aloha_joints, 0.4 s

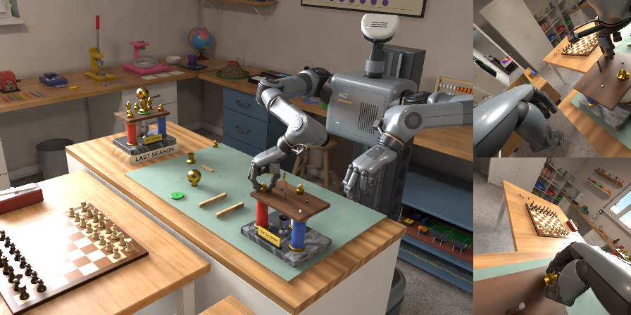R joints 91 22 -81 78 61 -103 120, 642 24 175, 2 -1 -100, 66 -75 2, 16, tips 14 28 123, 25 63 125, 6 59 124, -13 42 57. L joints 79 100 -73 119 90 -52 28, 580 313 252, 0 0 -100, -97 26 0, 35, tips 17 -21 123, 26 -72 124, 6 -72 124, -13 -40 66. Torso joints 564. Base. Camera 1521 832 799, -63 -66 -40, -73 68 2
[1.387, 1.738, -1.273, 2.073, 1.564, -0.912, 0.482, 0.36, 0.017, -0.021, 0.123, 0.026, -0.072, 0.124, 0.006, -0.072, 0.124, -0.013, -0.040, 0.066, 1.589, 0.389, -1.416, 1.365, 1.073, -1.794, 2.102, 0.17, 0.014, 0.028, 0.123, 0.025, 0.063, 0.125, 0.006, 0.059, 0.124, -0.013, 0.042, 0.057, 0.564, 0.000, 0.000, 0.000]

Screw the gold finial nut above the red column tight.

[1.387, 1.731, -1.273, 2.068, 1.562, -0.913, 0.483, 0.36, 0.018, -0.021, 0.123, 0.026, -0.072, 0.125, 0.006, -0.073, 0.124, -0.013, -0.041, 0.066, 1.736, 0.113, -1.563, 0.853, 1.423, -1.921, 2.408, 0.02, 0.017, 0.035, 0.122, 0.025, 0.060, 0.124, 0.006, 0.057, 0.123, -0.013, 0.042, 0.057, 0.564, 0.000, 0.000, 0.000]
